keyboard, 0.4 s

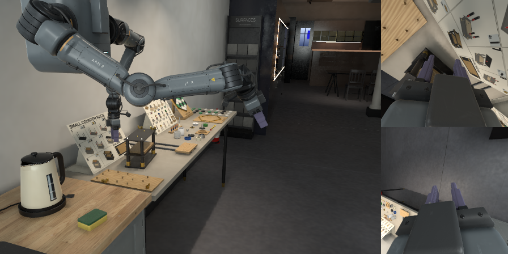R 271 275 1111, 51 81 29, 2 33 -95, 33. L -429 541 1697, -1 100 0, -44 0 90, 50. Base. Camera 690, 0 26 96, 100 -2 0

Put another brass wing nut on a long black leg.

R> x1 L> a13 f15 s46 q16
